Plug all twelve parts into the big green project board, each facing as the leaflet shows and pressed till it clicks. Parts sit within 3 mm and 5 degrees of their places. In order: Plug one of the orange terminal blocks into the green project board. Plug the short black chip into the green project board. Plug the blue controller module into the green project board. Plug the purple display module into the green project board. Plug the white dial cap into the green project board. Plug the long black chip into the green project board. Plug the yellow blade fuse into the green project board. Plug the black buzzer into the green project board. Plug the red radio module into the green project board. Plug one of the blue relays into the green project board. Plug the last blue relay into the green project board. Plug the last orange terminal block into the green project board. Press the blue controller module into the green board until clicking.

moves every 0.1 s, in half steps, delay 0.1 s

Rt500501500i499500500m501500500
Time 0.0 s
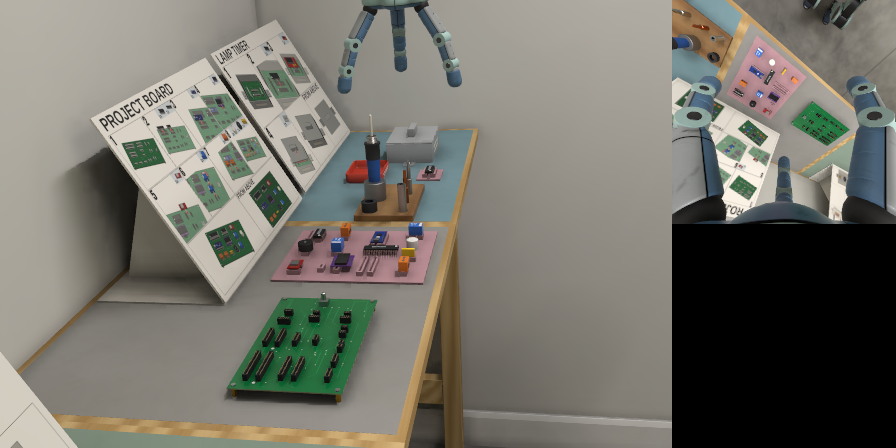C521 R518558536500600500492500400142t500418647i571541647m429541647e600484509

R492522508500490500500t500512500i490494500m510494500
R481554520500476500500
R474576526500468500500t500511499i491495499m509495499
R473580528500466500500t500507499i491495499m509495499
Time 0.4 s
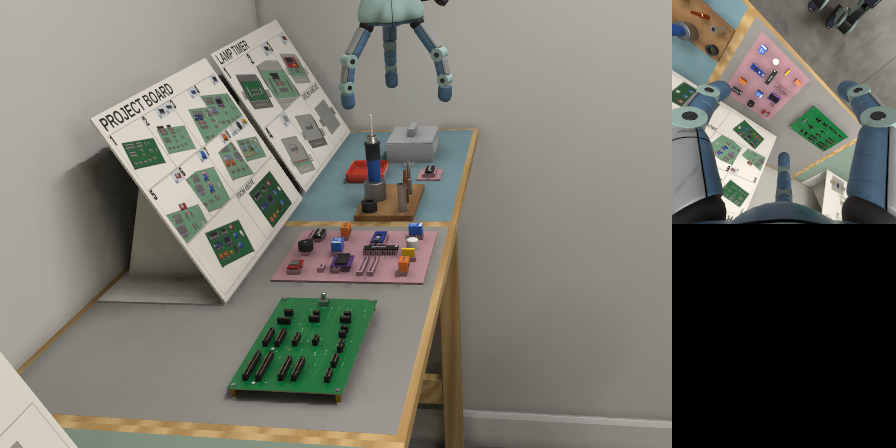C521 R514568539500600500506500400124t500430647i561535647m439535647e594486512

R475578528500466500500t500506500i490495500m510495500
R475576530501466502500t500505500i490494500m510494500
R473578530501464502500t500506500i489494500m511494500
R469578531501462502500t500507500i490494500m510494500
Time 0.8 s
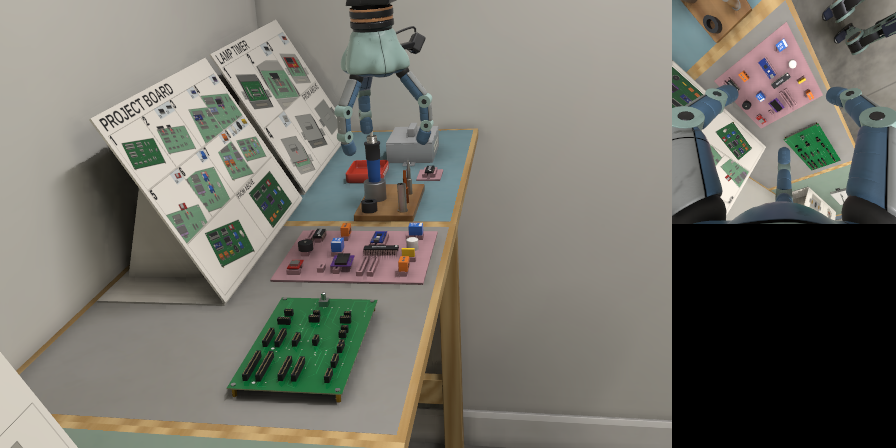C521 R508585546500600499533499405101t500438647i549528647m451528647e584492516

R468580534501460502500t500508500i490494500m510494500
R470580535501460502500t500508500i490494500m510494500
R474572534502464499500t500509500i490494500m510494500
R477558529502468499500t500509500i490494500m510494500
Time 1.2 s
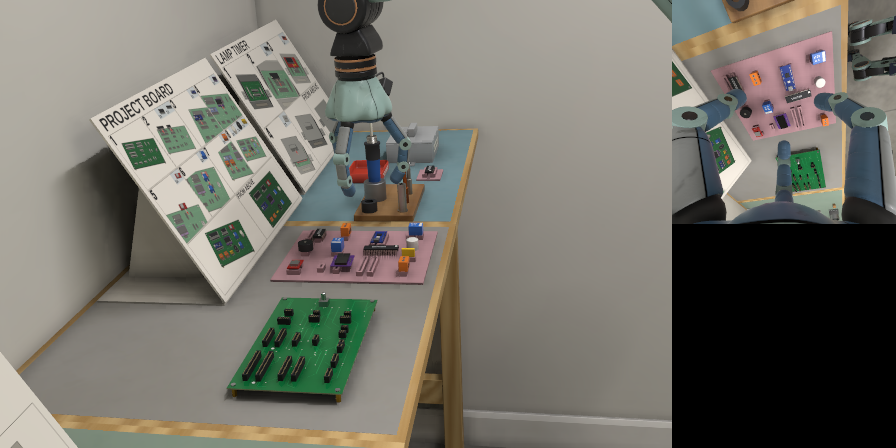C521 R502602553501600500559499419076t500448646i537521647m463522647e573501522

R478552525501470502500t500510500i490494500m510494500
R478552525501472502500t500512500i489494500m510494500
R480546524501480502500t500512500i489494500m511494500
R479534522t500512500i495497500m506497500
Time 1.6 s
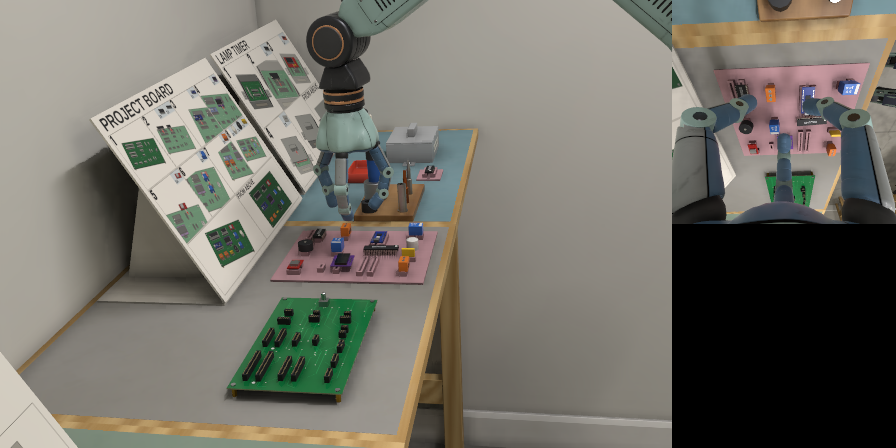C521 R497613559501600500574499432049t500461647i525515647m474515647e566509527

R485522514t500512500i495497500m505497500
R492512508t500512500m503498500
Rt500502499i494497498m505497498
R499502502t500504498i490494496m510494496
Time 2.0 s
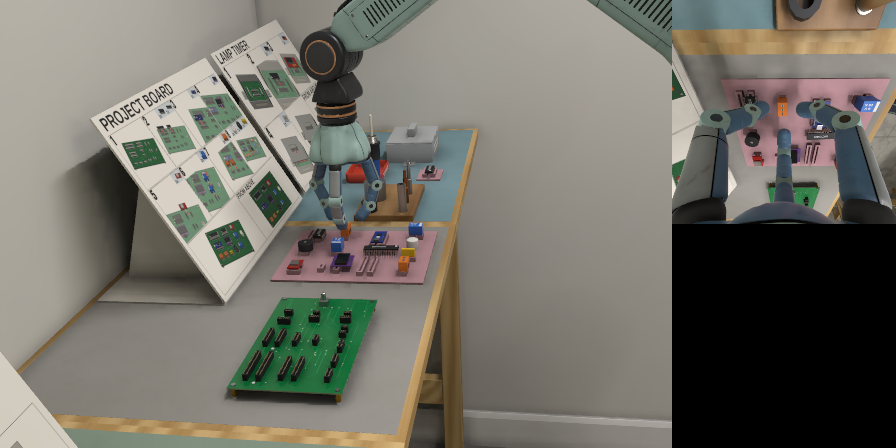C521 R495616561500600500574500433034t500474647i521512647m479512647e564512528

Rt500502499i498499499m502499499
Rt500507498i495497498m505497498
Rt500509498i493496497m507496497
Rt500500502i505502502m496502502
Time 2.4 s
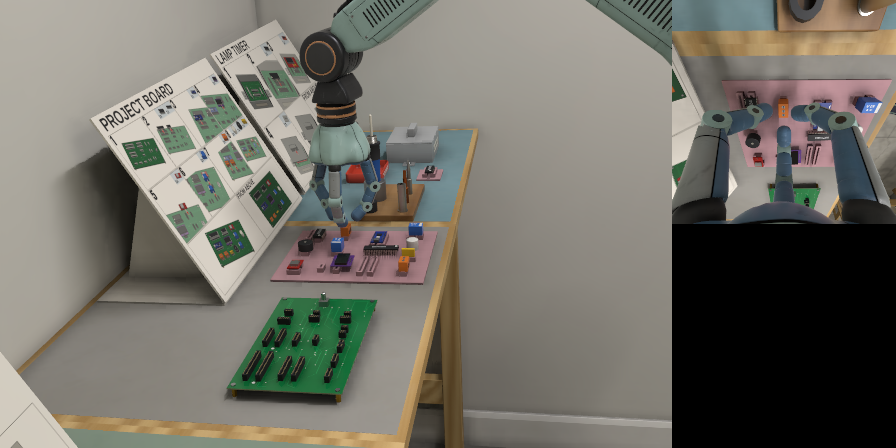C521 R495616561500600500574500433018t500480644i513508644m487508644e564512529

Ri507504503
R499506498500498500500
R498518499
R498522501
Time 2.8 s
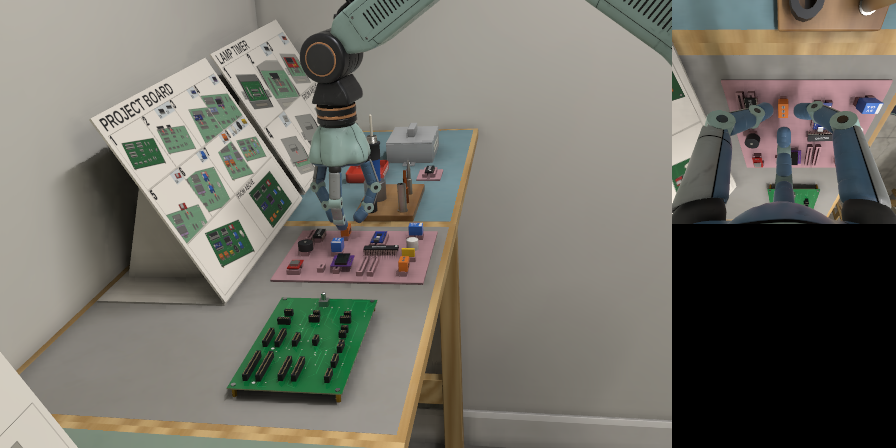C521 R495617561500600500574500433029t500477647i519511646m481511646e564512528

R498520501
R500512500
hold
hold
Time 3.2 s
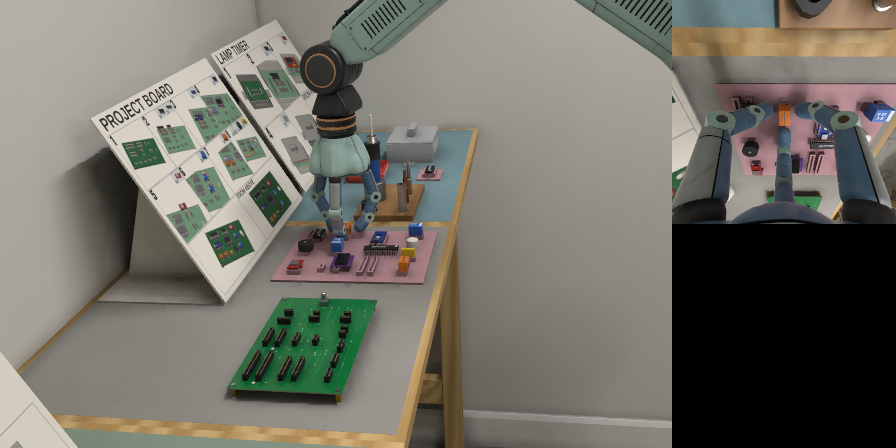C521 R494621561500600500574500433030t500477647i520511646m481511646e562514529

Rt500506499i496498500m504498500
hold
Rt500506500i496498500m504498500
Rt500504500i496497500m504498500
Rt500504500i496497500m504498500
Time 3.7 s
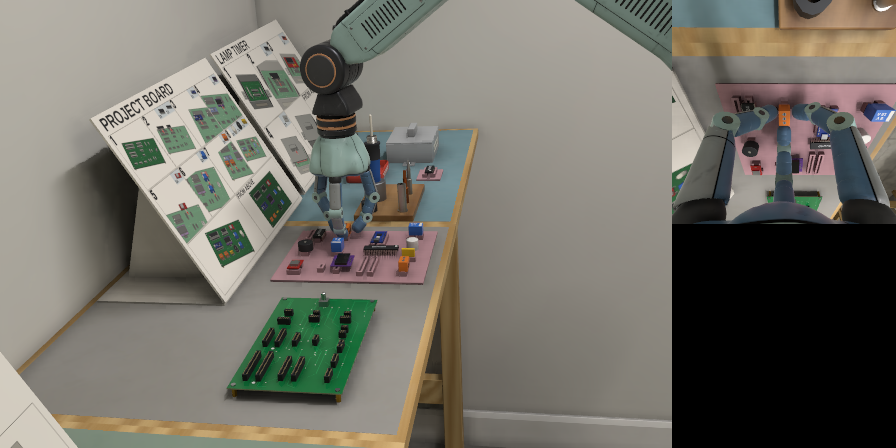C521 R494621561500600500574500433020t500483646i516510647m484509646e562514529

Rt500505500i496497500m504498500
Rt500502500i498499500m504497500
Rt500499500i500500499m504497500
Rt500502499i497498499m502499499
